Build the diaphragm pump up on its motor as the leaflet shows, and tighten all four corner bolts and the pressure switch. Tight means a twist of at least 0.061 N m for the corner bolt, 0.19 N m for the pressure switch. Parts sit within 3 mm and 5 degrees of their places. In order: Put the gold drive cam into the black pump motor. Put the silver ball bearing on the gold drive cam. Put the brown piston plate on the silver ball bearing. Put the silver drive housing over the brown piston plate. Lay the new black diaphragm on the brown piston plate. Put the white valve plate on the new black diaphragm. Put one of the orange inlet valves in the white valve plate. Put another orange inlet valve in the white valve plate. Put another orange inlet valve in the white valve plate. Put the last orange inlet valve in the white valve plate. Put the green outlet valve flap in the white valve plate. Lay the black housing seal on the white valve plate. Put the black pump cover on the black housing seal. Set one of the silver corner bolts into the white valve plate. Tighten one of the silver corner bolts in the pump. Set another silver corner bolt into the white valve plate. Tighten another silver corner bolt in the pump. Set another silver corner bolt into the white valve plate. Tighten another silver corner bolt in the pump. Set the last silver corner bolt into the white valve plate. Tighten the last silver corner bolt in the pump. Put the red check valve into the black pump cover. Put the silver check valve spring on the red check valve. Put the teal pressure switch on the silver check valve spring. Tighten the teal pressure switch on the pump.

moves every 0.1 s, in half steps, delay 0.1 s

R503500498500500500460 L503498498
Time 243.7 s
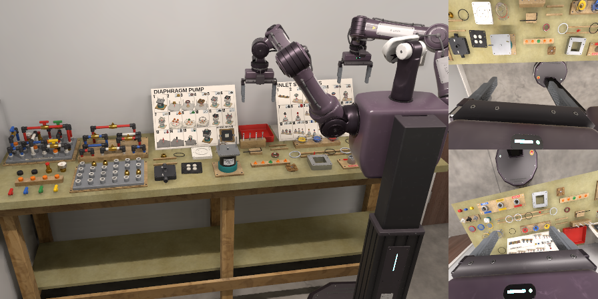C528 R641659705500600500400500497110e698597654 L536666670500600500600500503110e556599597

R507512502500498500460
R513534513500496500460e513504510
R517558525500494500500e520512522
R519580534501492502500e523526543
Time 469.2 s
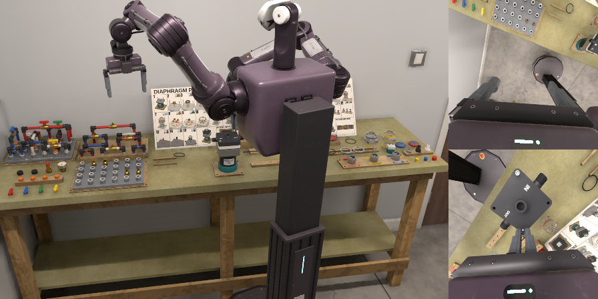C528 R514711696500600500420500559007e580606697 L417636614500600500591500540110e463569553

R504510499
R504510499
R503506500
hold
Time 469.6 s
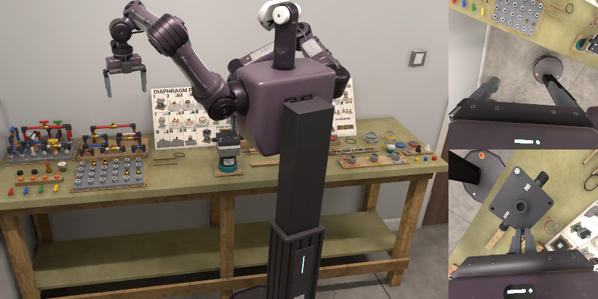C528 R514713696500600500420500559007e580607697 L417636614500600500591500540110e463569553

hold
R503500498498550501500
R503500498498600501500
R503500498500616500500
R503500498500618500500
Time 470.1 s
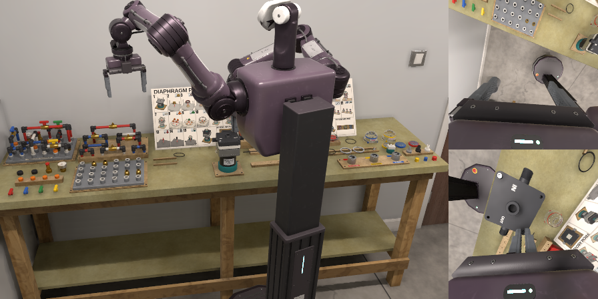C528 R514714696500600500456500590007e582612699 L417636614500600500591500540110e463569553

R503500498501618502500e506528508
R503500498501616502500
R502500496500616500500e498508501
R502500496498618501500e493500498
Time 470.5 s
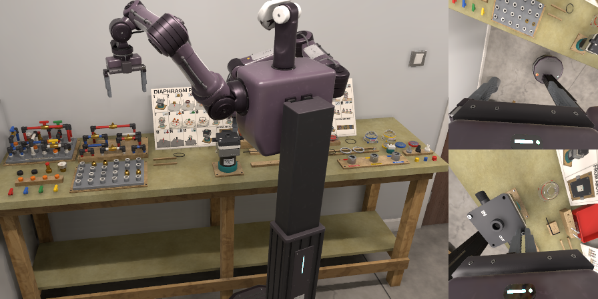C528 R514714697500600501543499590007e583617700 L417636614500600500591500540110e463569553

R502500496498618501500e497502500
R502500496498616501500e501506502
R502500496498616501500e497502500
R502500496500618500500e493496498
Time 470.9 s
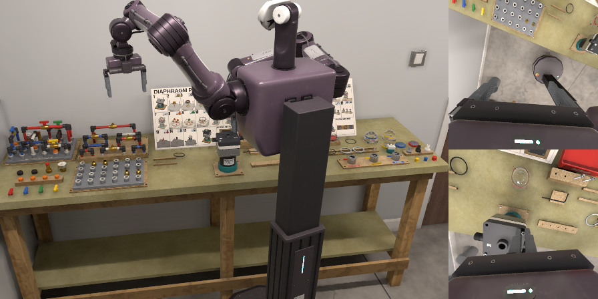C528 R514714697500600500597500522007e583617700 L417636614500600500591500540110e463569553

R502500496500618500500e494504499
R502498496498616501500e497504500
R502498496498616501500e497504500
R502498496498616501500e493498498
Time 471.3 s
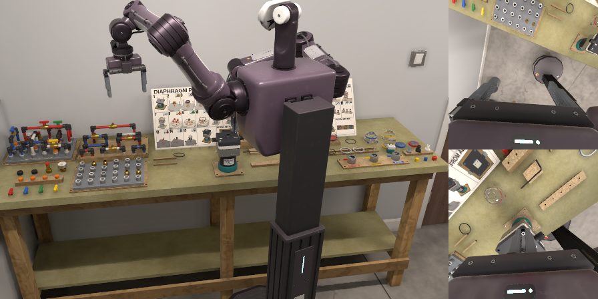C528 R515714697500600500578500437007e583617700 L417636614500600500591500540110e463569553

R501498494498616501500e497502500
R501498494500618500514e497502500
R501498494498618501508e498510501
R502500496500600503500e496496498
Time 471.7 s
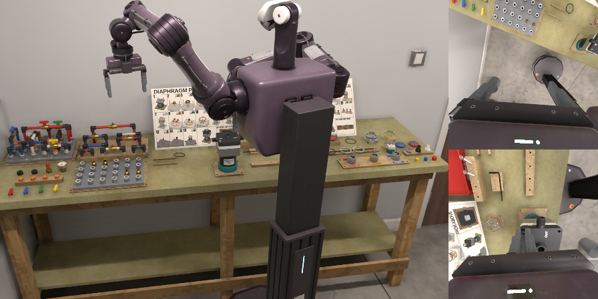C528 R515714697501600500499500400007e583617700 L417636614500600500591500540110e463569553

R502498496498516501500
R502498496500430500500
R500498500500392500500
R503500500500384500500
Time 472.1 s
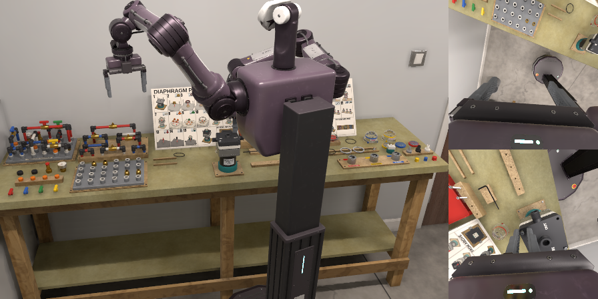C528 R514714696500600500506500400015e582613699 L417636614500600500591500540110e463569553

R502498503500384500500
R504498502500382500500e484466487
R503498500501382502500
R503498498501384502500
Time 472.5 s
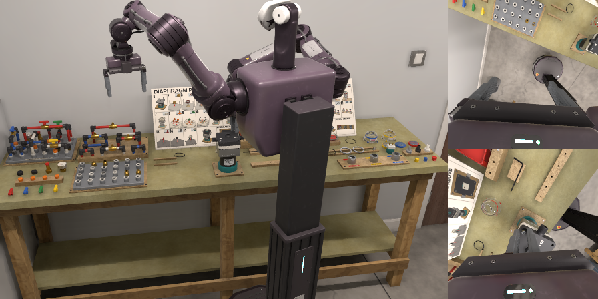C528 R514714697500600500582500443015e579606697 L417636614500600500591500540110e463569553

R503498498500384500500e481470482
R502498499500384500500
R502500499500384500500
R503500500500384500500e492492493
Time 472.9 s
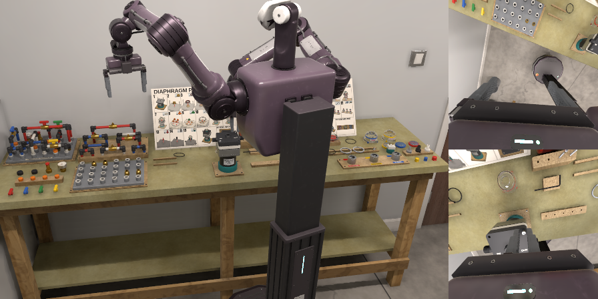C528 R514714696500600500596500528015e576600693 L417636614500600500591500540110e463569553

R504498499500384500500e500502500
R504496499500384500500e500500500
R503498500500384500500e497500500
R502500499500384500500e497502500
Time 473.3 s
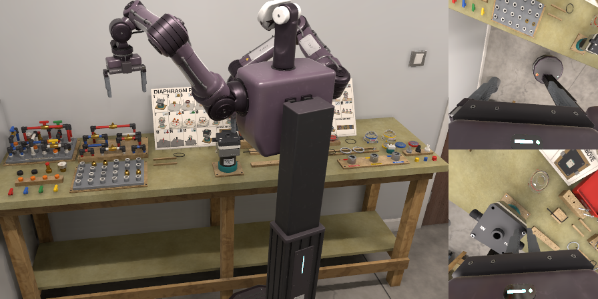C528 R514713696500600500538500592015e576599693 L417636614500600500591500540110e463569553

R503500498500384500500e496500498
R503498498500384500500e497500500
R502498499500384500500e498504501
R502500499500384500485
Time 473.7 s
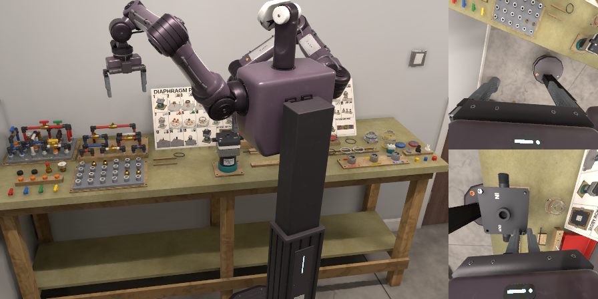C528 R514714696500600500452500588015e576599693 L417636614500600500591500540110e463569553

R504500499500384500500e495498497
R503498498500392500500
R503500498500432500500
hold
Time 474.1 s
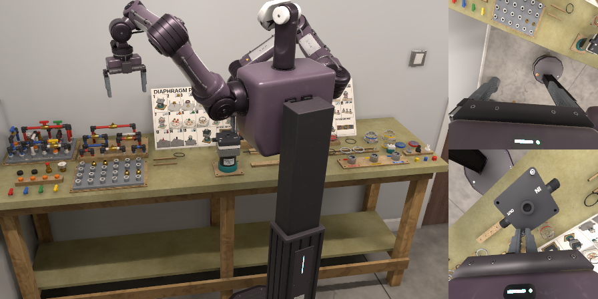C528 R514714696500600500403500525007e574597691 L417636614500600500591500540110e463569553

hold
hold
hold
hold
R500498500498550501500
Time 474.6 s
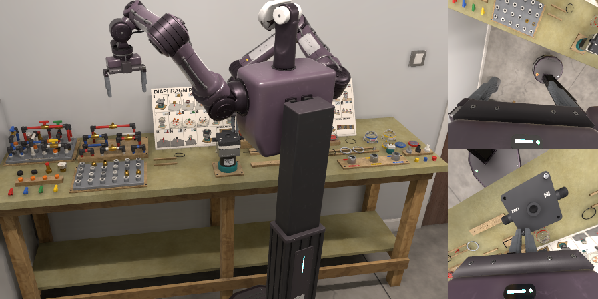C528 R514714696500600500402500521007e574597691 L417636614500600500591500540110e463569554

R501498502498600501500
R503498500500616500500
R503498500501618502500
R503498500501618502500
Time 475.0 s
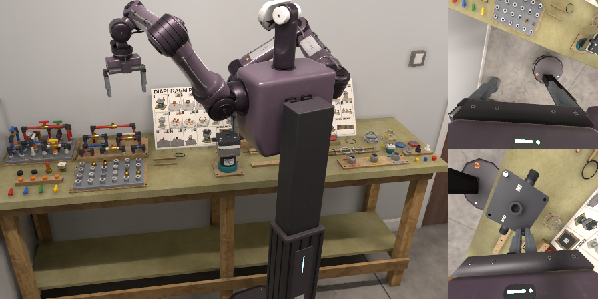C528 R514714696500600500449500586007e578604695 L417636614500600500591500540110e463569553

R503498500500618500500
R503498498500618500500
R503498498500618500500
R503498498500616500500e507528509
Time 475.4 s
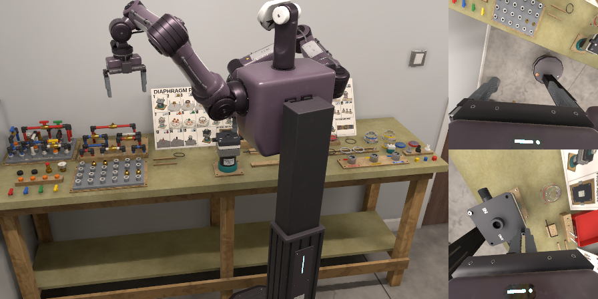C528 R514714697500600500536500593007e581612699 L417636614500600500591500540110e463569553

R503498495500616500500
R503498495500616500500
R503498495498618501500e500516503
R503498495498618501500e497502500
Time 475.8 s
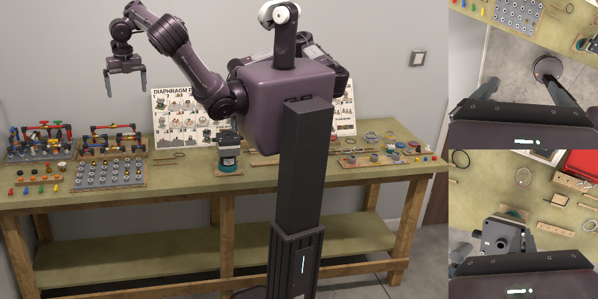C528 R514714697500600500595500530007e583617700 L417636614500600500591500540110e463569553

R502498496500616500500e497502500
R501498494500616500500e498508501
R501498494500616500500e497498500
R501498494498616501500e497500500
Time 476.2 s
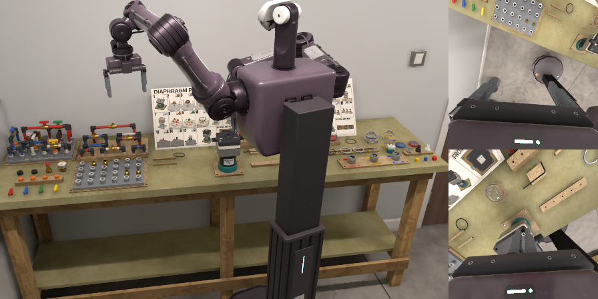C528 R515714697500600500583500444007e583617700 L417636614500600500591500540110e463569553

R499498493500616503500e500500500
R499498496500618503500e500502500
R499498496498616501514e493498498
R499500496498618501507e494506499
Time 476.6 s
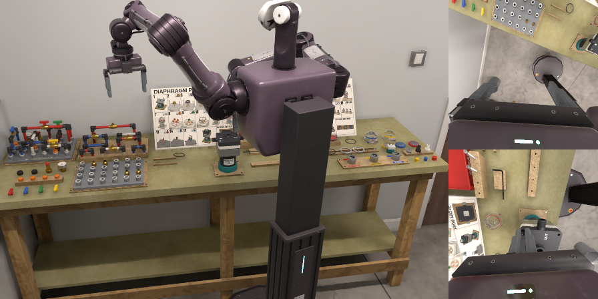C528 R515714697500600500508500400007e583617700 L417636614500600500591500540110e463569553

R498500497498602501500e493498498
R499500498498520501500
R499500498501434502500
R502498499501396502500
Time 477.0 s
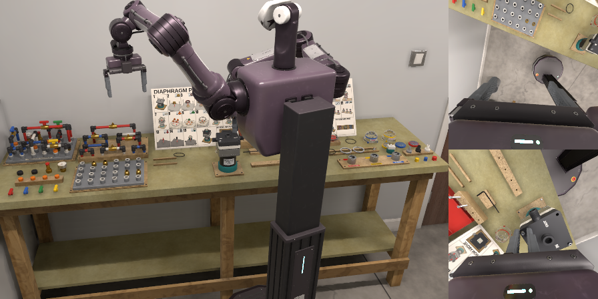C528 R514714697500600500490500400014e582615700 L417636614500600500591500540110e463569553

R503498498500388500500
R504498499500390500500
R504498499500390500500e486472488
R504498499500390500500
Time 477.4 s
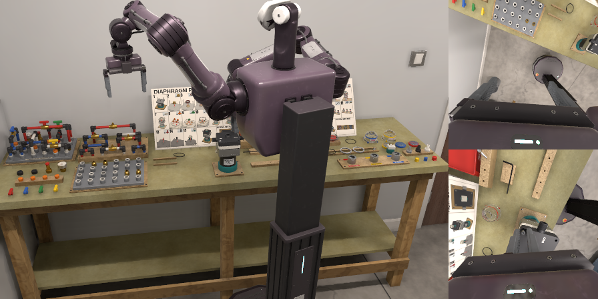C528 R514714696500600500568500427014e580609698 L417636614500600500591500540110e463569553

R503498498500390500500
R502498499500390500500e483470485
R503498500500390500500
R503498500500390500500
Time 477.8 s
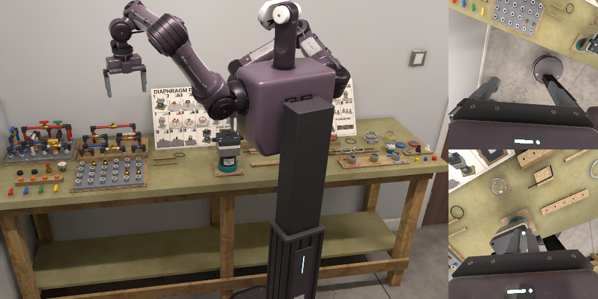C528 R514714697500600500600500503014e577602695 L417636614500600500591500540110e462569553

R503500498500390500500e491490492
R503500498501390502500
R503500498500390500500e500500500
R504498499500390500500e500508503
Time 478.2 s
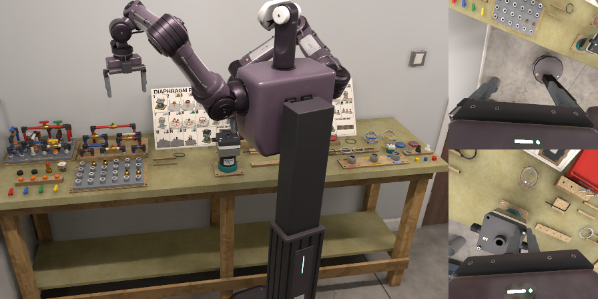C528 R514714696500600501564499577014e576600693 L417636614500600500591500540110e463569553

R503500500500390500500e498502501
R502498499500390500500e498502501
R502498499500390500500e496500498
R503498500500390500500e495498497
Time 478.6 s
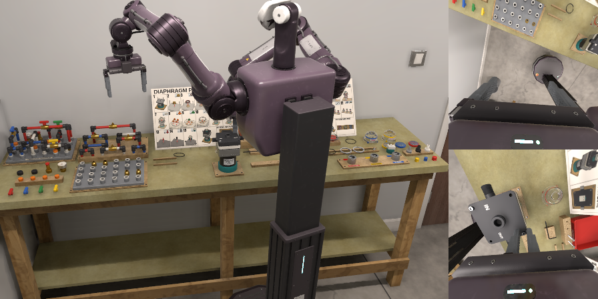C528 R514714696500600500485500599014e576600693 L417636614500600500591500540110e463569553

R503498498500390500500e498504501
R503498498500390500500e500506503
R504500499500390500486e496500498
R503500500500390500500
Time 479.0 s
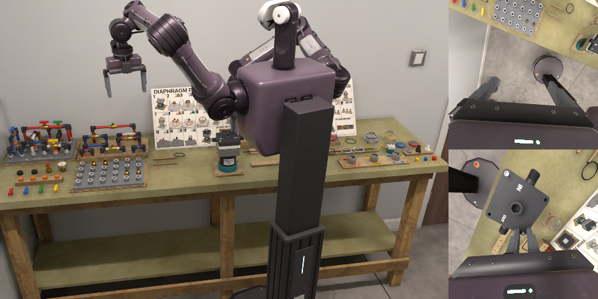C528 R514714696500600500416500555014e576600693 L417636614500600500591500540110e463569553

R503500498500398500500
R502498499500436500500
hold
hold
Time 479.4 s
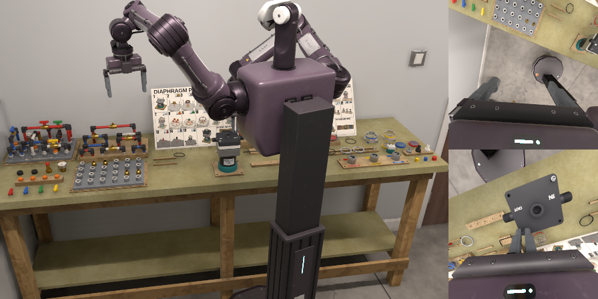C528 R515714696500600500400500508007e574597691 L417636614500600500591500540110e463569553

hold
hold
hold
R502498499500550500500
R502498499500600500500
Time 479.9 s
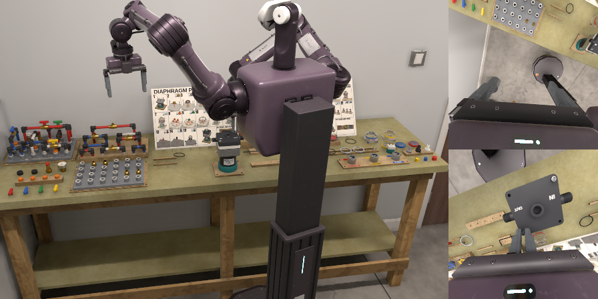C528 R514714696500600500403500524007e575598692 L417636614500600500591500540110e463569553

R502498499500616503500
R502498499501618502500
R503498498500616500500
R503498498498616501500
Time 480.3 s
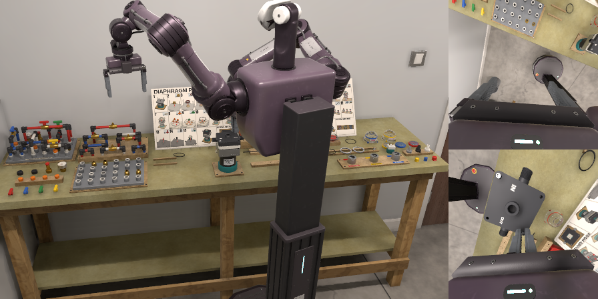C528 R514714696500600500457500590007e579606696 L417636614500600500591500540110e463569553

R503496498500618500500
R503496498500618500500e509528511
R502496496501616502500
R502496496501616502500
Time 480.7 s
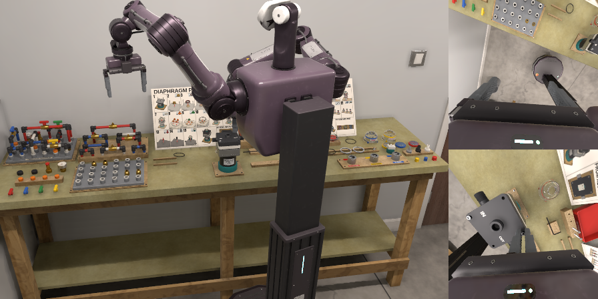C528 R514714697500600501544499590007e582612699 L417636614500600500591500540110e463569553

R502496496498618501500
R502496496498618501500e504522505
R502496496500616500500e497502500
R502496496500616500500e497502500
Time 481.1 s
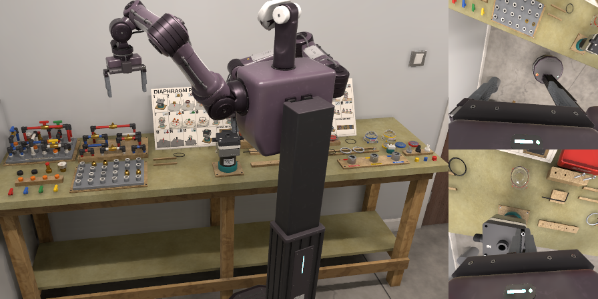C528 R514714697500600500598500521007e583617700 L417636614500600500591500540110e463569553

R502496496500616500500e497502500
R502496496498616501500e496496498
R502496496498618501500e497500500
R502496496500618500500e497500500
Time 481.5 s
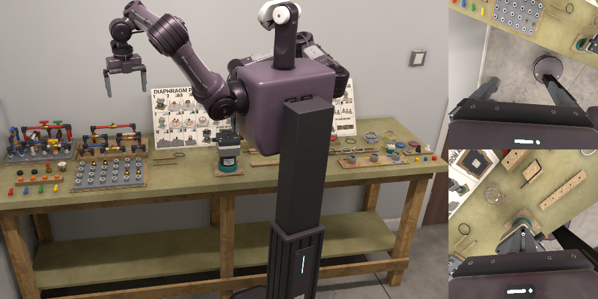C528 R515714697500600500577500436007e583617700 L417636614500600500591500540110e463569553

R500496497500616500500e497502500
R500496497500616500514e493498498
R499496496501618502508e497502500
R499496496501602502500e496494498
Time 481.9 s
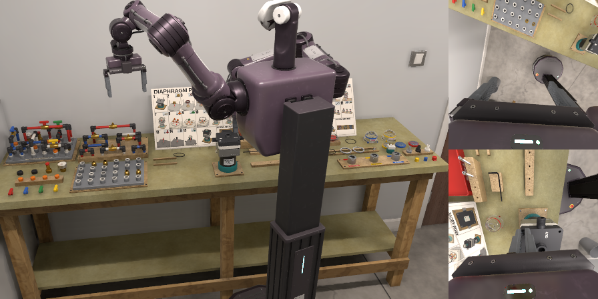C528 R515714697501600501498501400007e583617700 L417636614500600500591500540110e463569553

R500496497498520501500
R503500500500436500500
R504500502500400500500
R504498499500392500500
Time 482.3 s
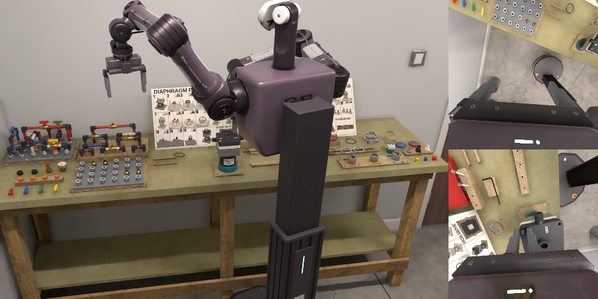C528 R514714696500600500523500403015e582614699 L417636614500600500591500540110e463569553

R504498499500392500500e490472490
R503498498500394500500
R503498498500394500500
R503498498500392500500e483470485
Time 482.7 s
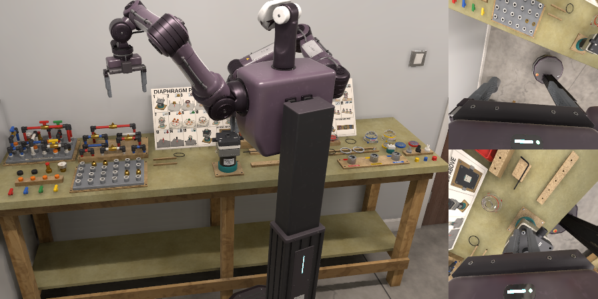C528 R514714696500600500587500451015e580608697 L417636614500600500591500540110e463569553

R502500499500392500500
R502500499500394500500
R504500499500392500500
R506498501500392500500e495488494
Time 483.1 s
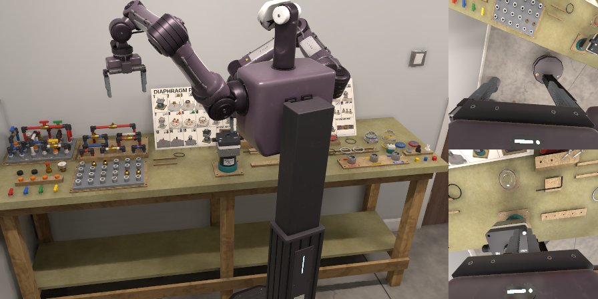C528 R514714696500600500595499531015e576601694 L417636614500600500591500540110e463569553

R504498499498394501500
R502498499498394501500e497500500
R503498500501392502500e501508504
R503500500501392502500e498504501
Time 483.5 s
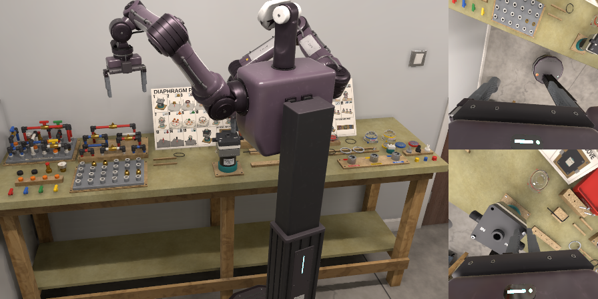C528 R514714696500600500542500591015e577601694 L417636614500600500591500540110e463569553

R503500498500394500500e496502498
R503498498500394500500e495500497
R502498499500392500500e496500498
R503498500500392500500e497506502
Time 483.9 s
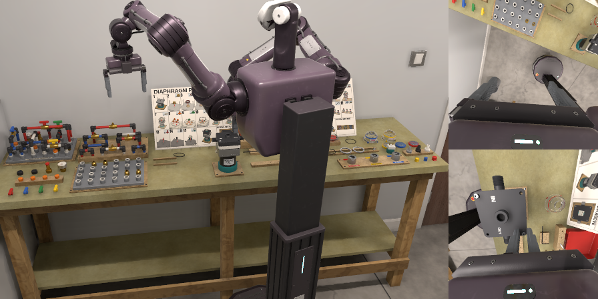C528 R514714696500600500462500592015e576600693 L417636614500600500591500540110e463569553

R504500499500394500500e498504501
R504500499500392500485e497500500
R503498498500392500500
R503498498500400500500
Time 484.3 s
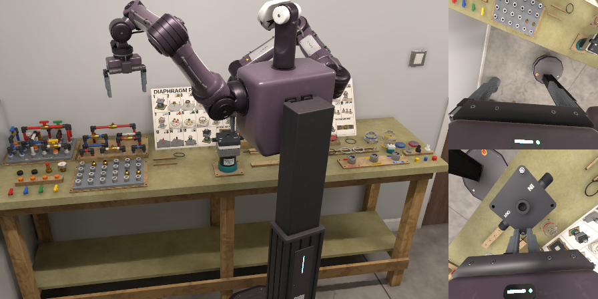C528 R514714696500600500406500535011e576599693 L417636614500600500591500540110e463569553

R503498498500438500500
hold
hold
hold
